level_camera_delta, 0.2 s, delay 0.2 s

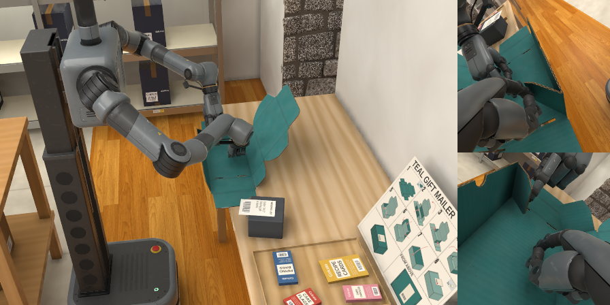R -9 1207 1659, -1 100 -3, -6 3 100, 0, tips 35 77 95, 30 110 121, 6 40 65, -13 38 59. L -103 1160 1836, -3 99 11, -31 -11 94, 0, tips 35 -77 94, 30 -110 120, 6 -40 65, -13 -38 59. Base. Camera 2021, -2 57 82, 100 3 0

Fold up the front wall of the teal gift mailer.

R498511496495500500500t500500500i499489503m500500501r500500500 L507494520499500500500t500499500i500499500m500500501r500501501 B500500500
